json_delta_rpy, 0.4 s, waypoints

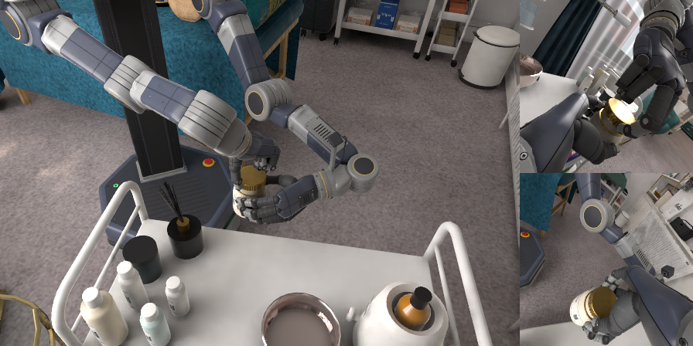R 531 136 746, 0 0 -100, -47 88 0, 54, tips 15 12 125, 24 80 125, 6 81 126, -10 42 58, -22 41 52. L 529 138 698, -70 -66 -27, -68 73 -4, 61, tips 14 -13 124, 21 -88 125, 4 -90 125, -13 -88 122, -27 -85 109. Camera 1054 -61 1287, -67 28 -69, 37 93 1

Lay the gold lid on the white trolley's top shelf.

{"right": {"position": {"x": 0.3, "y": -0.5, "z": 3.8}, "rotation": {"roll": 0.0, "pitch": 0.0, "yaw": -0.2}, "grip": 0.39, "thumb": {"thumb_x": 5.2, "thumb_y": 52.8, "thumb_z": -20.1}, "index": {"index_x": -2.8, "index_y": -27.4, "index_z": -7.0}, "middle": {"middle_x": -1.1, "middle_y": -28.1, "middle_z": -10.1}, "ring": {"ring_x": 0.0, "ring_y": 0.8, "ring_z": -0.9}, "little": {"little_x": 0.2, "little_y": 0.9, "little_z": -0.8}}, "left": {"position": {"x": 0.8, "y": 0.1, "z": -0.1}, "rotation": {"roll": 0.1, "pitch": 0.0, "yaw": 0.1}, "grip": 0.48, "thumb": {"thumb_x": 5.5, "thumb_y": -53.9, "thumb_z": -22.0}, "index": {"index_x": -1.3, "index_y": 34.5, "index_z": -5.9}, "middle": {"middle_x": 0.9, "middle_y": 20.3, "middle_z": -3.8}, "ring": {"ring_x": 0.7, "ring_y": 8.9, "ring_z": -0.2}, "little": {"little_x": 0.0, "little_y": 0.1, "little_z": 0.0}}}
